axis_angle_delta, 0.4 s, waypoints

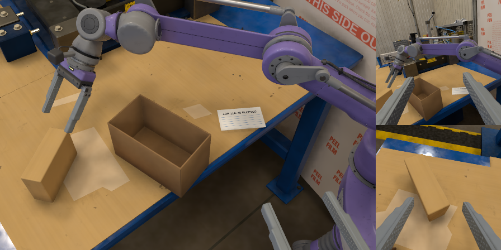R 794 -141 139, 41 53 -74, 79 -61 0, 80. L 309 162 356, 31 -95 -7, -95 -31 -6, 80. Camera 442 404 817, 5 -63 -78, -100 -8 0

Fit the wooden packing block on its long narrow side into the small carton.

right position: 0.9 2.4 -4.6; rotation: 0.00 -0.04 1.00 3.1
left position: 0.0 0.0 0.0
